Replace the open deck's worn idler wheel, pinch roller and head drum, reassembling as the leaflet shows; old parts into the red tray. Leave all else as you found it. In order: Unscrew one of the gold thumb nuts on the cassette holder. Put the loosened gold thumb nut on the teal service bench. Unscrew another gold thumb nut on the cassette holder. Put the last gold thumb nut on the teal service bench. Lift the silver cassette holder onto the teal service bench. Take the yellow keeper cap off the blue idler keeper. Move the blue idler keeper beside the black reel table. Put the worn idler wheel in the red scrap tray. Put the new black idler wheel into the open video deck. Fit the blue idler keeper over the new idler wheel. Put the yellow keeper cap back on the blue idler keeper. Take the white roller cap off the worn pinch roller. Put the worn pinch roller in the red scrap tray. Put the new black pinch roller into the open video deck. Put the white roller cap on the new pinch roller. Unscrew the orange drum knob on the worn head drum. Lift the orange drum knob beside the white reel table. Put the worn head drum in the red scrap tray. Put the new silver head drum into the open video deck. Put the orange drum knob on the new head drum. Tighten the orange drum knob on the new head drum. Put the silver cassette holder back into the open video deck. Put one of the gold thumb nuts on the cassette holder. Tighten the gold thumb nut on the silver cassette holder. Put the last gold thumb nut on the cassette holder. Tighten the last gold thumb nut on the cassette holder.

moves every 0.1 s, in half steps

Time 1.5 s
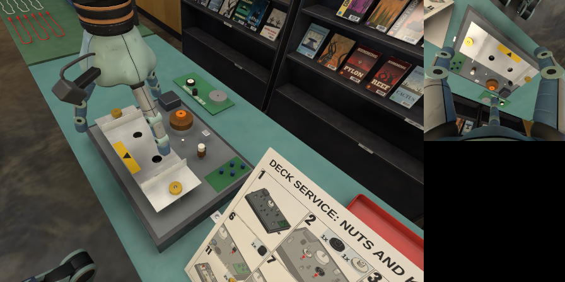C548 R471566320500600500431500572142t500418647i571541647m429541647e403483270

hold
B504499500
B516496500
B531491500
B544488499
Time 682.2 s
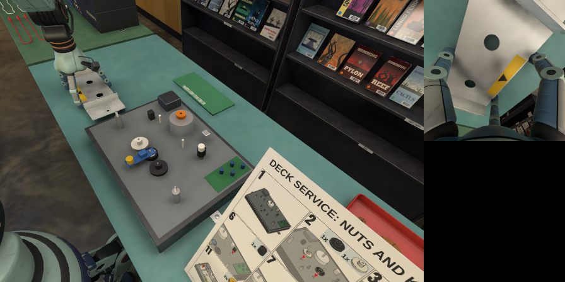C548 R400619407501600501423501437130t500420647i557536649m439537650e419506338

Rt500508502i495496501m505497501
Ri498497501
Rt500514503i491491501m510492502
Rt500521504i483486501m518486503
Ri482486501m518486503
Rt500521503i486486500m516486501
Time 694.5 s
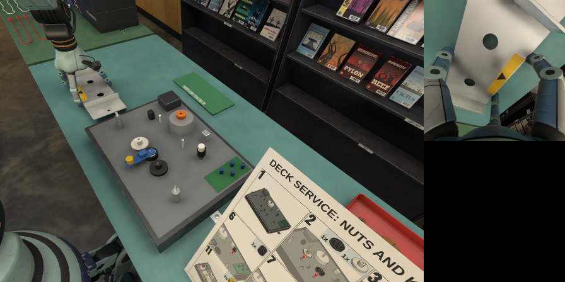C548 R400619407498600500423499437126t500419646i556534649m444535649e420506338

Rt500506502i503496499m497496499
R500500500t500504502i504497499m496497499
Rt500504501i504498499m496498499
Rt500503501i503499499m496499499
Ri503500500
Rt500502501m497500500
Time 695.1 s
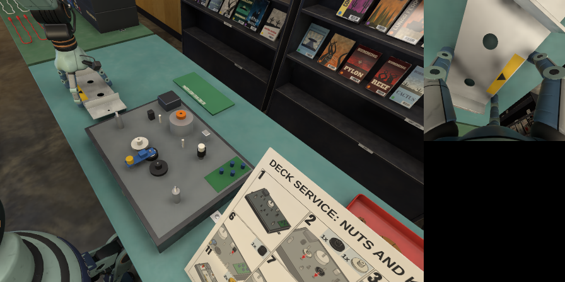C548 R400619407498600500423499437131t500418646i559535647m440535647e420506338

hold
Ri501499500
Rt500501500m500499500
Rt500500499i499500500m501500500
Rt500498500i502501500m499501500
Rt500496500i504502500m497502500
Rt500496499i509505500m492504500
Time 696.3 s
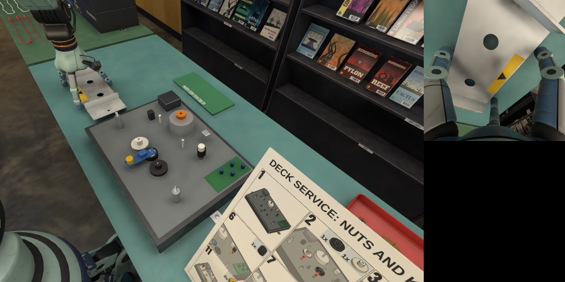C548 R400619407498600500423499437142t500414645i572542646m427542645e420506338

Rt500494496i506503496
Rt500498498
hold
hold
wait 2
R500500500498500500500
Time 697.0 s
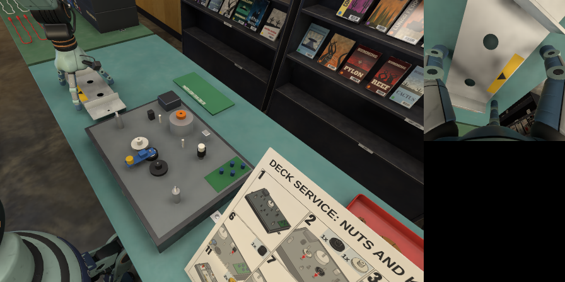C548 R400619407498600500423499437142t500411642i577544643m423544643e420506338

R500500500496500502500
R500500500496500502500
R500500500496500502500
R500500500496500502500
hold
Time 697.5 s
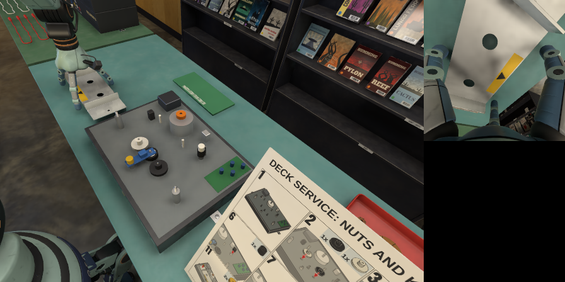C548 R400619407496600497423495437142t500411642i577544643m423544643e420507339

hold
hold
Rt500513505i490494504m512493504
hold
Ri492495503
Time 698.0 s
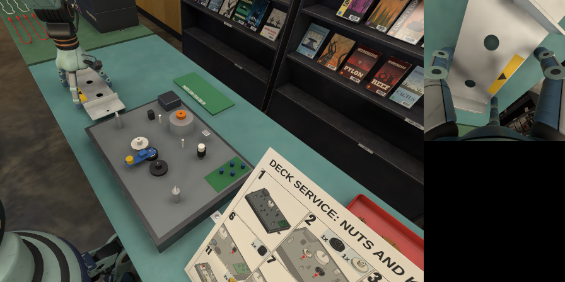C548 R400619407496600496423495437142t500421646i569540646m433539646e420507339

Rt500497499i496497502m503498502
Rt500497500i492495503m506496503
Rt500501501i488493504m511494504
Rt500507503i487492502m513492502
Rt500508503i490494501
Rt500509503
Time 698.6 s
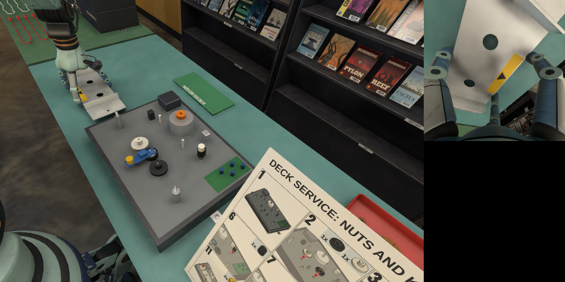C548 R400619407496600496423495437127t500418646i557535649m443535649e420507339

Rt500511504i497494500m503494500
hold
Rt500508503i500493500m500494500
Rt500506502i503495500m497495500
Rt500505501i504496499m496496499
Rt500504501i504498499m496498499
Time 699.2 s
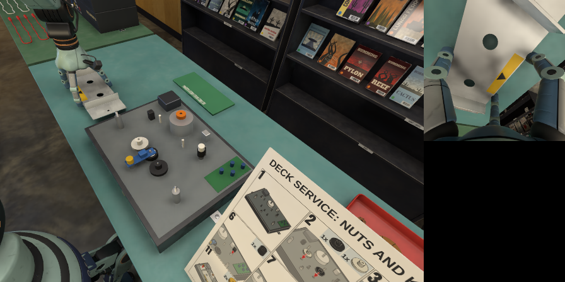C548 R400619407496600496423495437129t500418646i558534648m442535648e420507339

Rt500503501i503499499
Rm497499499
Rt500507503i499496501m501496501
Rt500511504i493493502m506493502
Rt500512504i492492502m508491502
Rt500514503i492491501m508491501
Rt500513503m507491501
Ri490493501m510493501
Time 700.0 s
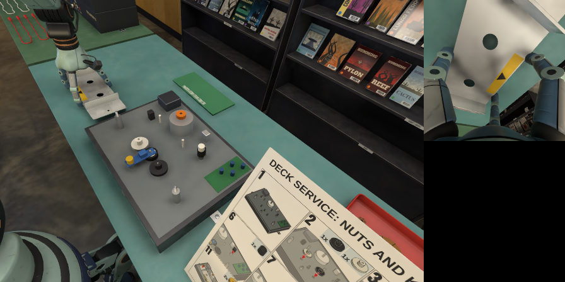C548 R400619407496600496423495437125t500418646i555534648m444534648e420507339

hold
hold
Ri495493500m506492500
Rt500511503i497494500m504494500
Rt500509502i500495500m500495500
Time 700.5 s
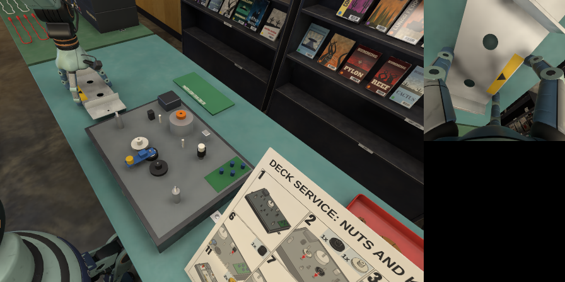C548 R400619407496600496423495437121t500419646i552534648m448535648e420507339

Rt500507502i502497500m498497500
Rt500506502i503498500m496498500
Rt500505502i505498500m495498500
R500498500t500504502i505499500
R500496500m496498499
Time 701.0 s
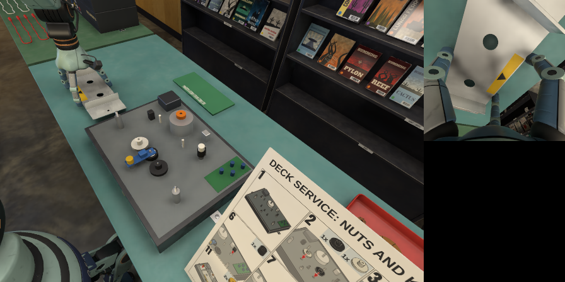C548 R400618407496600496423495437127t500418646i556535648m444535648e420507339

R498496500t500505502i501498500m499498500
R498496500t500508503i495494501m504495501
R500496500t500511503i490492501m510492502
R500496500t500512503i491492501m509492501
R500496500t500514502i491492500m509492500
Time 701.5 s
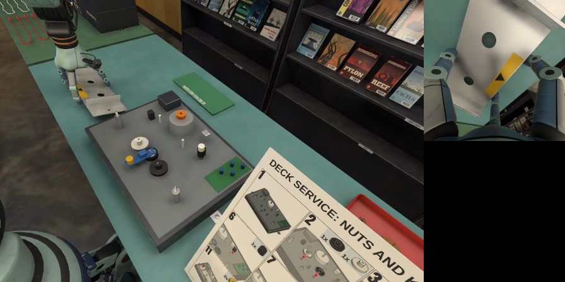C548 R400617407496600497423495437110t500427649i549530649m450530649e420507339

R500498500t500511501i499497500m502497500
Rt500499498i514507498m486507498
hold
Rt500496498
hold
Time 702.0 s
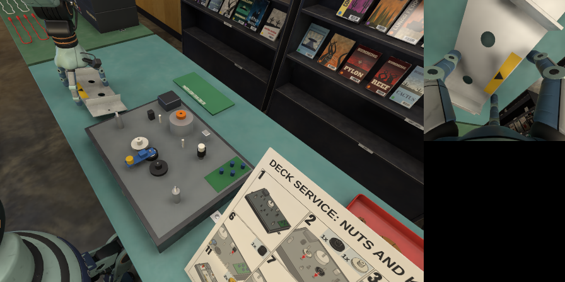C548 R400617407496600496423495437126t500428647i561535647m439535647e420507339

hold
hold
R500498500
Rt500496500i504502500m496502500
R502496502t500488499i511507499m489507499
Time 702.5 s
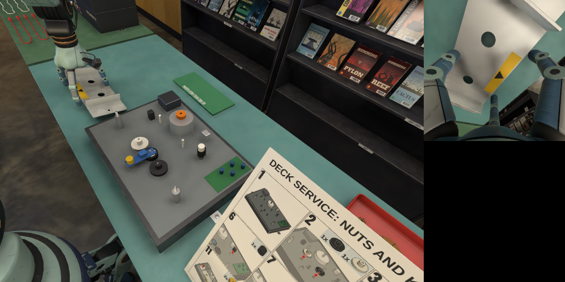C548 R400617407496600496423495437132t500426646i564537647m436537646e420507338

Rt500497500i503502500m497502500
Rt500489497i510506497m491506497
Rt500489495i509505495m491505495
hold
hold
